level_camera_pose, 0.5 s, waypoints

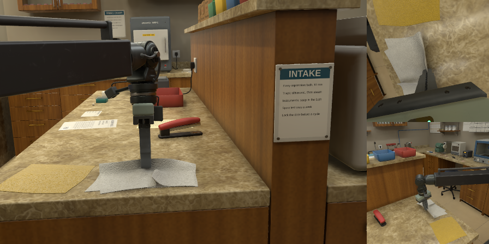R -98 284 857, 1 99 -15, -7 15 99, 2. Camera 1207, -1 21 98, 100 3 0
R475571464501599485493515599002

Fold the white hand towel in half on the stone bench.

R476571463501599485493515599028
